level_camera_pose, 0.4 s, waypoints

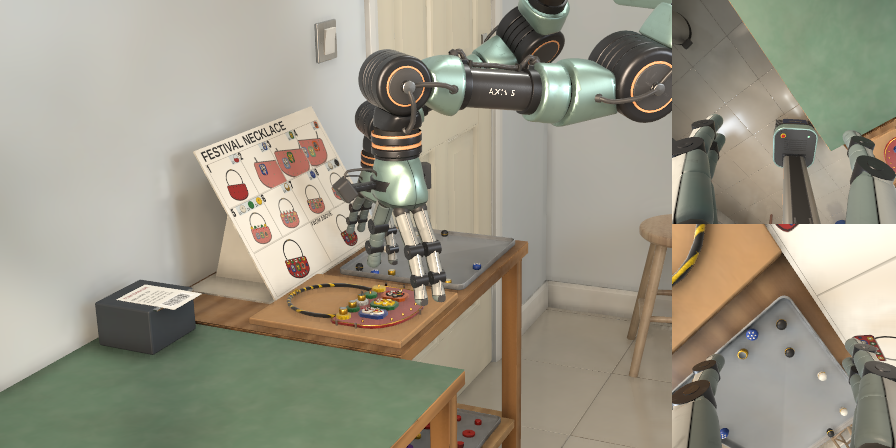R 43 641 1998, -7 99 13, -43 -14 89, 126, tips 0 -75 145, 12 74 146, -12 74 147. L 59 455 1287, 0 100 0, -41 0 91, 126, tips 0 75 145, 12 -74 147, -12 -74 147. Base. Camera 699, -1 29 96, 100 4 0
R511660750493599513457486589126t500500500i500500500m500500500 L515614572500600500459500591126t500500500i500500500m500500500 B500500500

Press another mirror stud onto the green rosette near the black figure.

R512662755495599515467485593126i500500501
